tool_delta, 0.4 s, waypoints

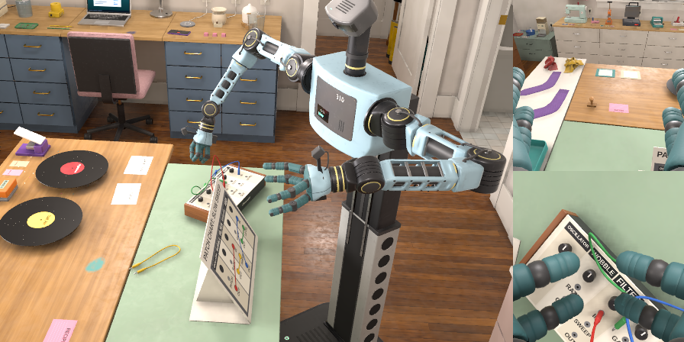R -205 1199 1903, -25 91 -34, -29 26 92, 23, tips 19 -20 109, 19 20 109, -19 20 109, -19 -19 109. L 53 743 1079, -99 15 -6, -6 0 100, 112, tips 19 66 131, 19 -66 131, -19 -66 131, -19 66 131. Base. Camera 1374, 1 54 84, 100 -2 0

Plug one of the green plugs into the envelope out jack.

R494494531501471445501t500500500i500500500m500500500r500499500 L500500500500500500500 B500500500
